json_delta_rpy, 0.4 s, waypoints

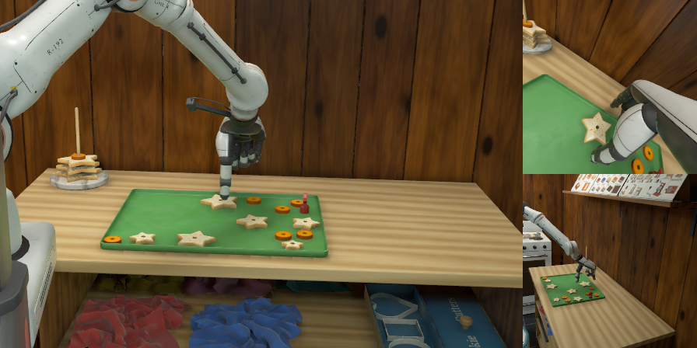R 632 -451 60, 2 8 -100, 99 -15 0, 77, tips 22 0 177, 21 134 180, 9 62 105, -14 57 94, -30 56 85. Base. Camera -947 -254 573, 94 -17 -29, -17 -99 3

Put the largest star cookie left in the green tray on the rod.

{"arm": {"position": {"x": 0.0, "y": 0.7, "z": -7.2}, "grip": 0.41, "thumb": {"thumb_x": -0.1, "thumb_y": 18.0, "thumb_z": -0.7}, "index": {"index_x": 0.1, "index_y": -10.0, "index_z": -2.3}, "middle": {"middle_x": 0.0, "middle_y": 0.0, "middle_z": -0.8}, "little": {"little_x": -0.3, "little_y": 0.0, "little_z": -0.6}}, "base": {"forward": -0.2, "left": 0.0, "turn_left": 0.0}}
